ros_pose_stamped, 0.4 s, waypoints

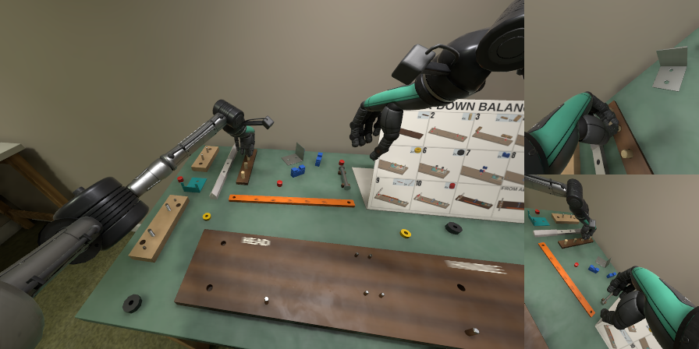R 500 -150 224, 0 0 -100, 91 42 0, 33, tips 15 23 125, 21 71 125, 4 71 125, -12 71 122, -28 74 109. L 707 146 42, 0 0 -100, -100 6 0, 0, tips 16 -44 123, 21 -53 124, 3 -59 126, -12 -51 122, -28 -53 109. Base. Head 8 33. Camera 151 12 437, 74 12 -66, 14 -99 -2
right_pose: {position: {x: 0.5004, y: -0.1496, z: 0.2238}, orientation: {x: -0.538, y: -0.843, z: -0.001, w: 0.000}}
right_gripper: {position: 0.0335}
right_thumb: {thumb_x: 0.0152, thumb_y: 0.0226, thumb_z: 0.1245}
right_index: {index_x: 0.0209, index_y: 0.0710, index_z: 0.1250}
right_middle: {middle_x: 0.0041, middle_y: 0.0711, middle_z: 0.1248}
right_ring: {ring_x: -0.0123, ring_y: 0.0715, ring_z: 0.1217}
right_little: {little_x: -0.0276, little_y: 0.0737, little_z: 0.1093}
left_pose: {position: {x: 0.7072, y: 0.1457, z: 0.0424}, orientation: {x: -0.687, y: 0.726, z: -0.002, w: 0.000}}
left_gripper: {position: 0.0000}
left_thumb: {thumb_x: 0.0160, thumb_y: -0.0440, thumb_z: 0.1228}
left_index: {index_x: 0.0207, index_y: -0.0526, index_z: 0.1243}
left_middle: {middle_x: 0.0027, middle_y: -0.0590, middle_z: 0.1261}
left_ring: {ring_x: -0.0122, ring_y: -0.0510, ring_z: 0.1217}
left_little: {little_x: -0.0276, little_y: -0.0531, little_z: 0.1094}
base: {forward: 0.0000, left: 0.0000, turn_left: 0.000}
head: {pan: 0.139, tilt: 0.578}

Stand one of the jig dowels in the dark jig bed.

right_pose: {position: {x: 0.5006, y: -0.1491, z: 0.2230}, orientation: {x: -0.539, y: -0.842, z: 0.002, w: -0.003}}
right_gripper: {position: 0.0333}
right_thumb: {thumb_x: 0.0153, thumb_y: 0.0226, thumb_z: 0.1246}
right_index: {index_x: 0.0207, index_y: 0.0706, index_z: 0.1255}
right_middle: {middle_x: 0.0041, middle_y: 0.0711, middle_z: 0.1246}
right_ring: {ring_x: -0.0123, ring_y: 0.0714, ring_z: 0.1217}
right_little: {little_x: -0.0275, little_y: 0.0738, little_z: 0.1092}
left_pose: {position: {x: 0.7072, y: 0.1457, z: 0.0524}, orientation: {x: -0.688, y: 0.726, z: -0.003, w: 0.001}}
left_thumb: {thumb_x: 0.0158, thumb_y: -0.0644, thumb_z: 0.1129}
left_index: {index_x: 0.0197, index_y: -0.0406, index_z: 0.1192}
left_middle: {middle_x: 0.0046, middle_y: -0.0446, middle_z: 0.1186}
left_ring: {ring_x: -0.0122, ring_y: -0.0513, ring_z: 0.1217}
left_little: {little_x: -0.0280, little_y: -0.0534, little_z: 0.1093}
base: {forward: 0.0005, left: 0.0005, turn_left: -0.001}
